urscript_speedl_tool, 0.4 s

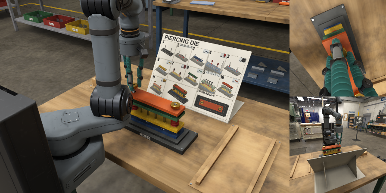R -61 503 897, -1 100 1, 27 -1 96, 32. Base. Camera 686, -2 53 85, 100 3 0

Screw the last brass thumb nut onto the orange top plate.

speedl(in_tool([0.000, 0.000, 0.023, 0.00, 0.00, 0.00]), a=5)
rq_move(207)
set_base([0.000, 0.000, 0.000])
